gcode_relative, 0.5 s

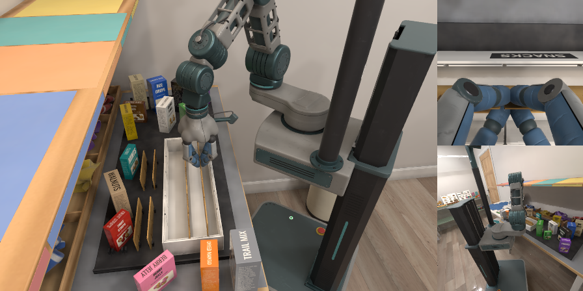R 260 317 109, -1 1 -100, 9 100 1, 4, tips 0 -11 157, 11 0 157, 0 12 157, -11 0 157. Base. Camera -158 868 704, 42 -66 -62, -85 -53 -1

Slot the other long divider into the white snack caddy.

G91 G1 X-1.4 Y2.2 Z-11.1 A-0.3 B0.0 C0.0 S0.0
